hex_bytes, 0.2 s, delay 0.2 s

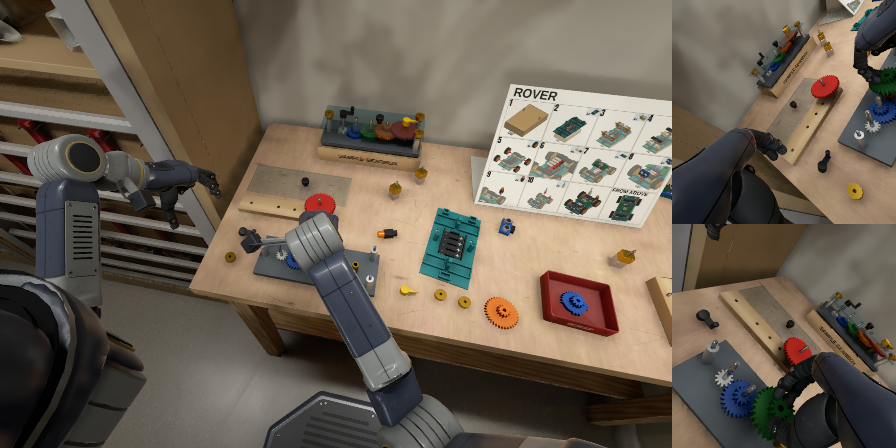R -50 593 349, 0 100 0, -6 0 100, 18, tips 15 32 123, 24 64 125, 6 64 124, -10 43 56, -22 42 51. L -292 521 405, 0 100 0, -60 0 -80, 90, tips 15 6 124, 24 -99 125, 7 -99 125, -10 -40 66, -21 -39 59. Base. Head 12 55. Camera 684, 0 82 57, 100 0 0

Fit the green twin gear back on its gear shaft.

7FD8008288057FE81CF8A800800800800800800800800800800800800800800800800800800800800800102800800800800800800800800800800800800800800800800800800800800
